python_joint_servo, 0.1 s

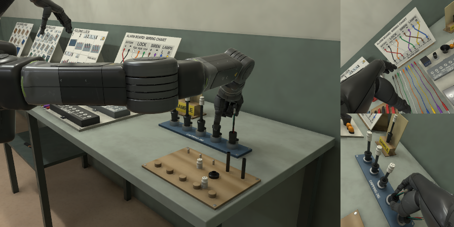R joints 106 62 -99 72 116 -61 -24, 587 -375 863, -14 12 -98, 85 53 -6, 13, tips 16 28 124, 16 66 126, 6 45 63, -10 43 56, -22 42 51. L joints 114 71 -57 108 87 -104 35, 439 361 1104, 0 0 -100, -100 0 0, 96, tips 15 12 123, 21 -106 124, 4 -106 125, -13 -107 122, -28 -104 102. Torso joints 180. Base. Camera -113 -926 1197, 64 70 -32, 74 -68 0
right.servo_j([1.855, 1.074, -1.724, 1.261, 2.032, -1.056, -0.421])
right.gripper.move(0.013)
right.move_thumb(0.016, 0.028, 0.124)
right.move_index(0.016, 0.066, 0.126)
right.move_middle(0.006, 0.045, 0.063)
right.move_ring(-0.010, 0.043, 0.056)
right.move_little(-0.022, 0.042, 0.051)
left.servo_j([1.998, 1.241, -0.992, 1.891, 1.518, -1.809, 0.608])
left.gripper.move(0.096)
left.move_thumb(0.015, 0.012, 0.123)
left.move_index(0.021, -0.106, 0.124)
left.move_middle(0.004, -0.106, 0.125)
left.move_ring(-0.013, -0.107, 0.122)
left.move_little(-0.028, -0.104, 0.102)
torso.move(0.180)
base.move(0.000, 0.000, 0.000)

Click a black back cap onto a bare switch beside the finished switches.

right.gripper.move(0.015)
right.move_thumb(0.016, 0.026, 0.124)
right.move_index(0.016, 0.068, 0.126)
right.move_ring(-0.011, 0.042, 0.056)
